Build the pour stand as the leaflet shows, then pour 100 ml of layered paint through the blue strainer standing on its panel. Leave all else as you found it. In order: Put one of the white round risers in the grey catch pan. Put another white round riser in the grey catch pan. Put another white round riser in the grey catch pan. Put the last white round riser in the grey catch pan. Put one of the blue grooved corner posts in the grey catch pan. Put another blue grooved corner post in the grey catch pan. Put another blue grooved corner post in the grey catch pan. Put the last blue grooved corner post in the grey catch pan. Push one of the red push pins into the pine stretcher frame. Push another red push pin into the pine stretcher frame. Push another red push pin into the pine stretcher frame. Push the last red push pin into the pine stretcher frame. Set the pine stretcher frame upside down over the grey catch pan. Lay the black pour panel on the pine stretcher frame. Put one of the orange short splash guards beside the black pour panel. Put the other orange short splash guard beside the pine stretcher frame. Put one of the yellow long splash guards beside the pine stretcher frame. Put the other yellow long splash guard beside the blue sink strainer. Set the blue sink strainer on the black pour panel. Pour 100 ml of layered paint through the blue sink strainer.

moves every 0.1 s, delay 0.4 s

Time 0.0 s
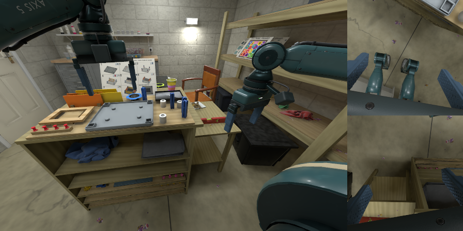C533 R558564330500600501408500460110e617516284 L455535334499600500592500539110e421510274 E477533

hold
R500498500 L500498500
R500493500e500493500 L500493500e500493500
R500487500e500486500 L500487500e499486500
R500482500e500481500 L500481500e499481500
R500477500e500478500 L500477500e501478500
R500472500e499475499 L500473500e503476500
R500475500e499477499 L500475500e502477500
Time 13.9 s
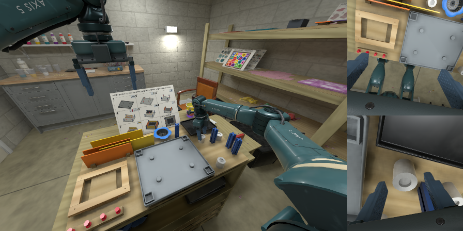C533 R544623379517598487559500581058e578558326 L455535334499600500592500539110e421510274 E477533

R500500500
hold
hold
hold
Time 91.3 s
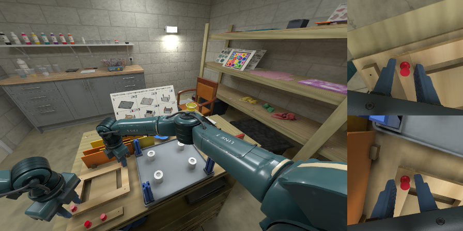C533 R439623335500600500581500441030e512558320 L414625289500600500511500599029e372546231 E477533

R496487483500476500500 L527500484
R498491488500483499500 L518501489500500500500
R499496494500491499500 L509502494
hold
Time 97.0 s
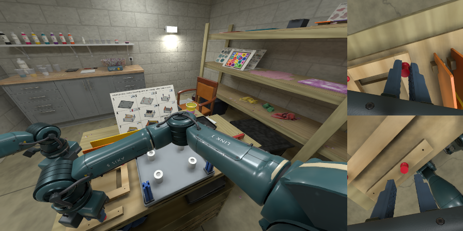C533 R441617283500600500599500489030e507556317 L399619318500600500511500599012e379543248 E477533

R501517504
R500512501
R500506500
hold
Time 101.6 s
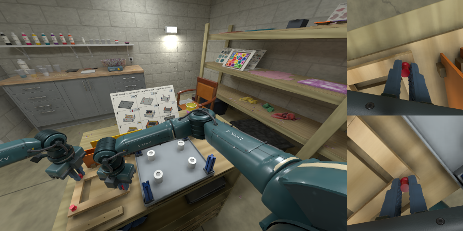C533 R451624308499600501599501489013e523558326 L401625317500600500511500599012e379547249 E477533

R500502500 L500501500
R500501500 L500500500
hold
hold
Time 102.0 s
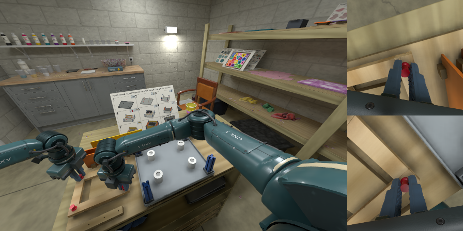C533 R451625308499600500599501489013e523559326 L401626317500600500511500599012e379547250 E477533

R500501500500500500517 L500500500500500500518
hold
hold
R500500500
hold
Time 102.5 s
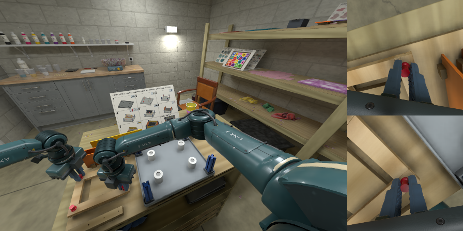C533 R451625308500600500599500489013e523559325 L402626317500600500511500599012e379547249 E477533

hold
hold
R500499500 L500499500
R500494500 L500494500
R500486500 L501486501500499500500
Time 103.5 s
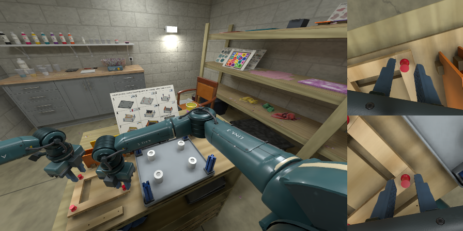C533 R451621308499600500599501490030e523557326 L402622317500600500509500600030e379545248 E477533

R510486500498474521500 L526498513500479500500
R510486500501475522500 L515499508500487500500
R510486500503476523500 L506500503
R510485500505476524500
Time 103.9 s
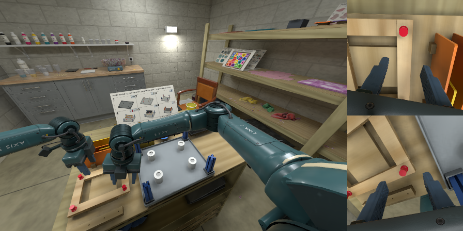C533 R455612308479597493596522518056e536554330 L415616323500600500475500597050e384542255 E477533

R510484500506477524500
R511484500507478525500
R511484500509479525500 L500500500
R511484500511481526500
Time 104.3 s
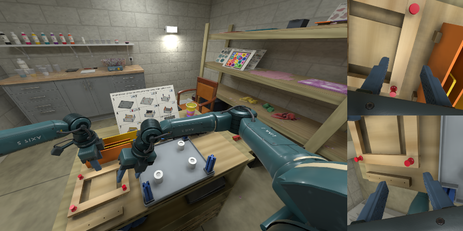C533 R459606308451586482570550551056e557559331 L420616326500600500459500591050e388542261 E477533

R511483501512483527500
R512483501513485528500
R512483501514486528500
R512483500515487528500
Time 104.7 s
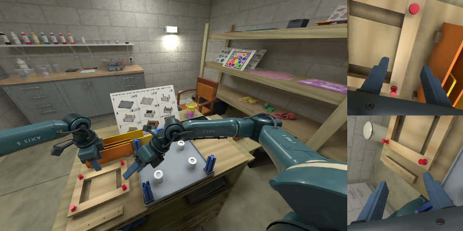C533 R464598308430566472527560575056e575564326 L420616326500600500460500591050e388542261 E477533

R513483501516490529500
R513483501516493529500
R513483502516494529500
R511485501514496525500
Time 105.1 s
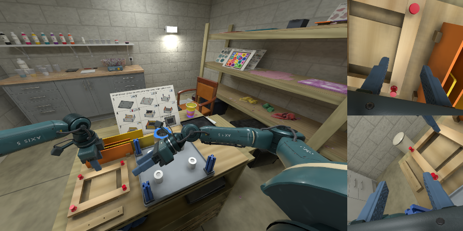C533 R469591308415539466486546588056e589570317 L420616326500600500460500591050e388542261 E477533

R508489500511497518500
R505493500507498511500
hold
hold
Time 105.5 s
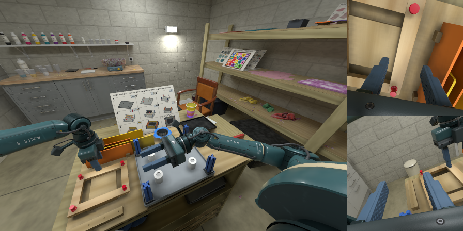C533 R475583309408510462463513592056e596581306 L420616326500600500460500591050e388542261 E477533

hold
L500506500
L501514499
L501521498
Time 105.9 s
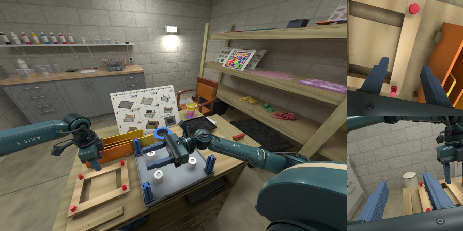C533 R477581309408501461461500592056e597587302 L420616326500600500460500591050e388542261 E477533

L500525498500501500500
L500524499
L500519500
L500511500
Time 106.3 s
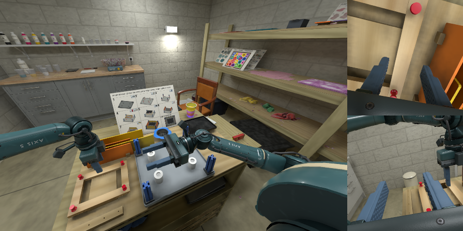C533 R477581309408501460460500592056e597587302 L420620326500600500460500591050e388543261 E477533

L500505500
L500502500
hold
L500500500500500500460
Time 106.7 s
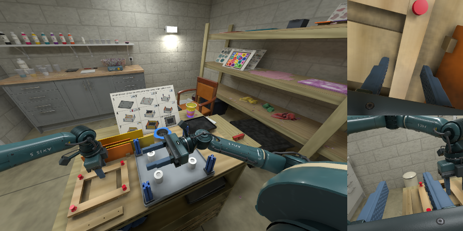C533 R477581309408501460460500592056e597587302 L420629325500600500460500592050e389548262 E477533

L500500500500500500460
L500500500500500500460
L500500500500500500464
hold
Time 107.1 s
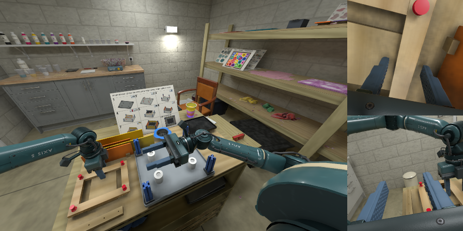C533 R477581309408501460460500592056e597587302 L420630326500600500460500592050e389549262 E477533

hold
hold
hold
hold
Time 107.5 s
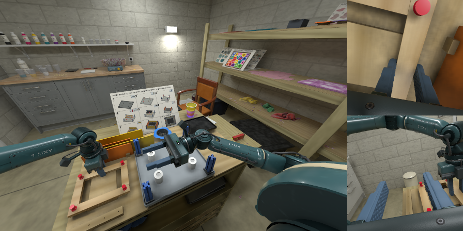C533 R477581309408501460460500592056e597587302 L420630326500600500460500592027e389549262 E477533

hold
R502496502 L501496500
R504491504 L502491500501500498500
R506487506 L506484502503500494500
R507484507 L511479503505500488500
R507486506 L517475505507500482500
R505490505 L520474506509500478500
R502494503 L522473506510500477500
R501498501 L522471506510500476500
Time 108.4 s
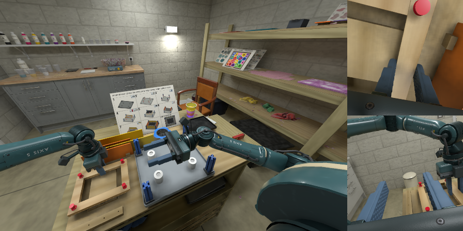C533 R479577311408501460460500592056e597585302 L422626326504600502460500592027e388548260 E477533

L522471506510500476500
L521470506510500476500
L521470506510500476500
L521470506510500476500e496516488
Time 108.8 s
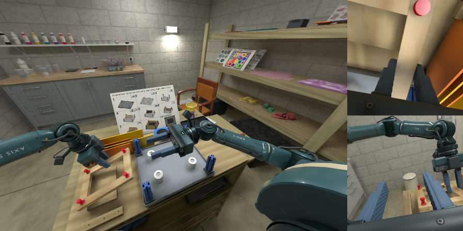C533 R481573313408501460460500592056e599582303 L430615328534593515460500592027e382549252 E477533

L521469506510500476500e498518489
L519468506510500476500e501522492
L519468505511500476500e503524494
L519469505511500476500
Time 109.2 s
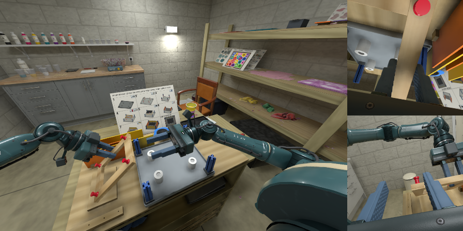C533 R481573313408501460460500592056e599582303 L439602331564572528460500592027e378556245 E477533

L518469505510500476500
L516471504509500478500
L512477503507500483500
L507485502505500489500
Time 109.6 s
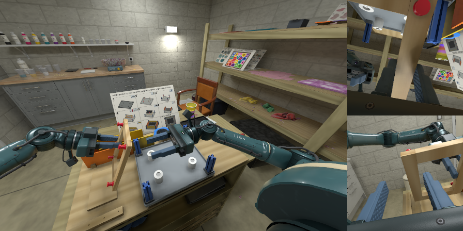C533 R481573313408501460460500592056e599582303 L448588334584539537460500592027e378564242 E477533

L503493501502500494500
L501498500
hold
hold
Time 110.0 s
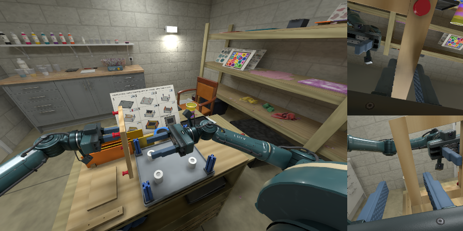C533 R481572313408501460460500592056e599582303 L455575335591506540460500592027e383576241 E477533

hold
L501500499
hold
L501500500
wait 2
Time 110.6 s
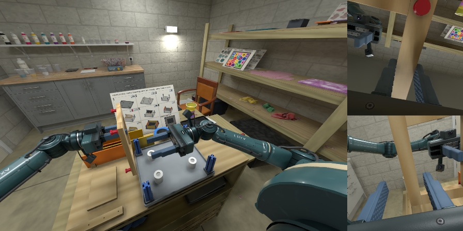C533 R481572313408501460460500592056e599582303 L456573336591500540460501591027e384578242 E477533

hold
R494500498
R488499496
R480498494500499501500
R474499492
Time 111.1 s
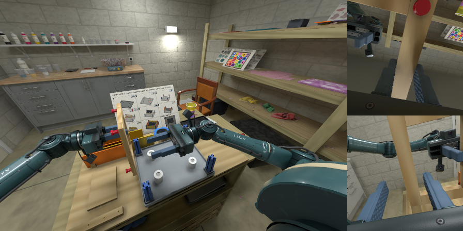C533 R481572313408501460460500592056e599582303 L456573336592500540460501592027e384578242 E477533

R474499492
R478499492
R484500493e489499508
R490500495
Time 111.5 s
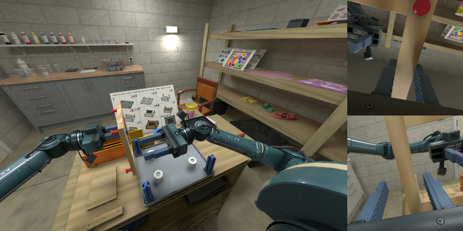C533 R474572311409500460460499591056e595584305 L456573336592500540460501591027e384578242 E477533

R495500498
hold
hold
R500500500500500500460
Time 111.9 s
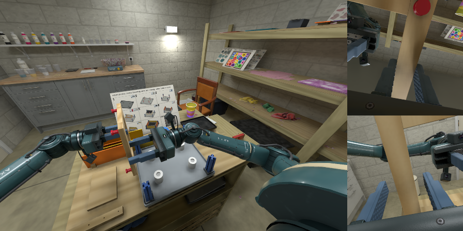C533 R466572308408500460460499592056e587586310 L456573336591500540460500591027e384578242 E477533

R500500500500500500460
R500500500500500500460
R500500500500500500460
hold
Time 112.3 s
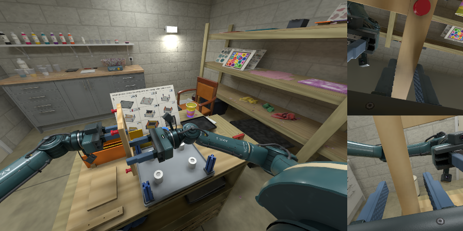C533 R465572307408500460460499592055e586586310 L456573336592500540460501592027e384578242 E477533

hold
hold
hold
hold
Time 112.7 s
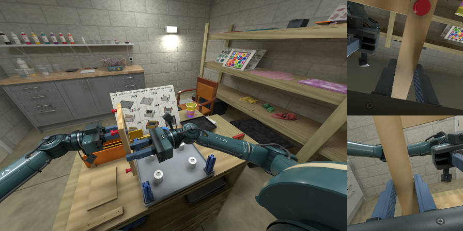C533 R465572307408500460460500592028e586586310 L456573336592500540460500592027e384578242 E477533

hold
hold
hold
L500500500500500500528
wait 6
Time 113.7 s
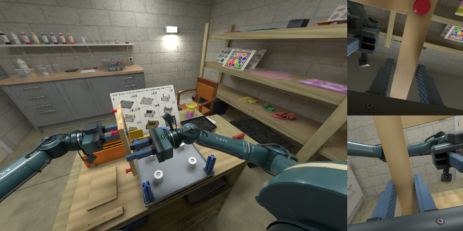C533 R465572307408500460460500592028e586586310 L456573336591500540460500591041e384578242 E477533

hold
L500500499
L498500499
R501501500501500499500 L492500497
R504504502502500495500 L484500493
R508510504505500489500 L477502490
R514518507508500483500 L471505490500500501500
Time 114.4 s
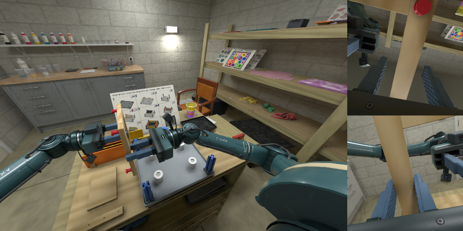C533 R465572307408500460460500592028e586586310 L456573335592500540460500592055e384578242 E477533

R518522509510500478500 L471513494499501504540
R521524510511500476500 L477524501497501507540
R522524511511500475500 L484528505496501508540
R523524512511500475500 L490523506497501507540
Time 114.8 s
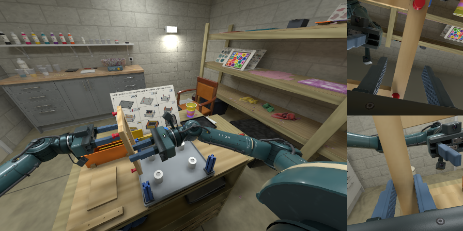C533 R467575309409513460460500592028e588582312 L448574332591501540460500591055e382577238 E477533

R523524512511500475500 L494514504498501505534
R523523512511499476500 L498506502499500502500
R523522512512499476500
R524521512512500475500
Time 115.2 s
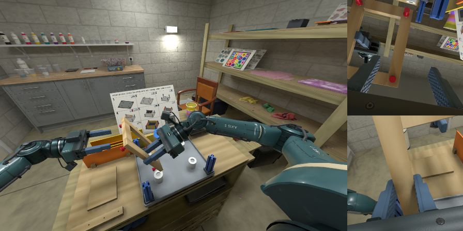C533 R477586313421551465460500592028e593568316 L439584332591511539461500592080e380576236 E477533

R525521512511500475500
R525520512511500475500
R525519513511500476500
R524518513511500477500
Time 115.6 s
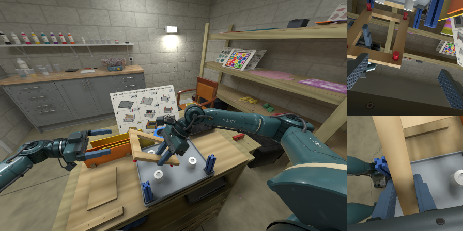C533 R487596319446581477460500592028e591561319 L438587333591514538461500592110e381576237 E477533

R521515510509500480500
R515510507507499485500
R508506504504499491500
R503502501502500496500
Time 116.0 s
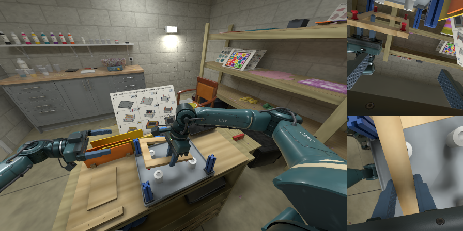C533 R498605324480598491460500592028e584557324 L438587333591514538461500592110e381576237 E477533

hold
hold
hold
R499503500
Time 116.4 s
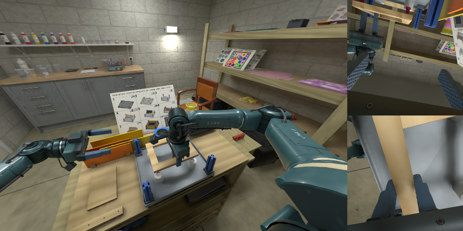C533 R504609327500600500460500592028e579556326 L438586333591514538461500592110e381576237 E477533

R499507500500500501500
R500511500499500501500
R500513500
R500512500500500501500
R500510500
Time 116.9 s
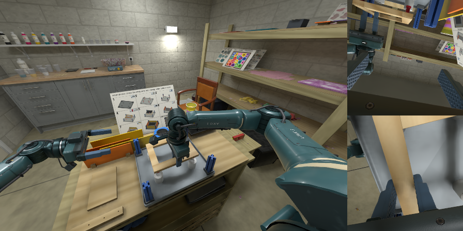C533 R504610327500600500460500592028e578556326 L438586333591514538461500592110e381576237 E477533

R500506500
R500503500
R500502500
hold
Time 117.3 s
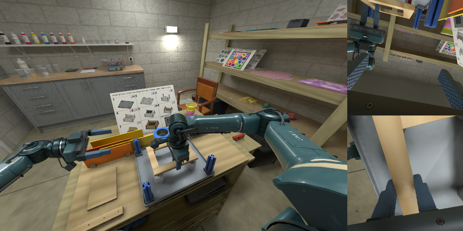C533 R504616327499600499460500592028e579559326 L438587333591514538461500592110e381576237 E477533

hold
R500501500500500501520 L500499494501498499500e495497490
L499497486501495498500e490497478
L497494475502491497500e487500461
R500498499 L497491466503488496500
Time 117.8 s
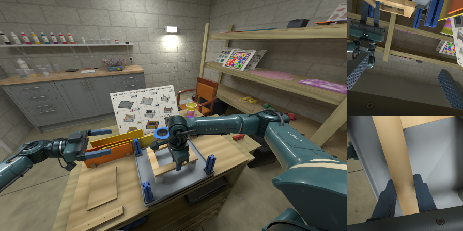C533 R504617327499600500460500592028e579560326 L438586333591514538461500592110e381576238 E477533

R500493499 L497489460504486496500
R500488500500500500474e500490502 L497488458504486496500
R503482505e502488501 L497488458504486495500
R507478510 L496489459504486494500
